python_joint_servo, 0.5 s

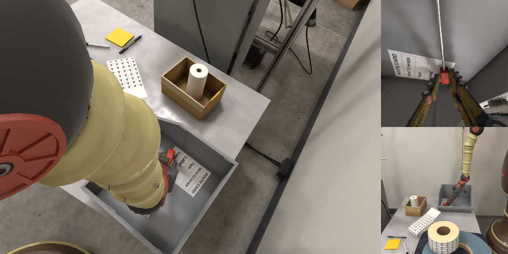R joints 16 67 47 61 -38 -31 6, 633 -86 478, 54 17 -82, -28 96 1, 26. Torso joints 231. Camera 407 -223 1200, 45 18 -87, 55 -83 11
arm.servo_j([0.287, 1.176, 0.817, 1.068, -0.658, -0.543, 0.101])
arm.gripper.move(0.026)
torso.move(0.231)

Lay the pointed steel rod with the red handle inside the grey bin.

arm.servo_j([0.287, 1.177, 0.816, 1.068, -0.658, -0.543, 0.102])
arm.gripper.move(0.042)
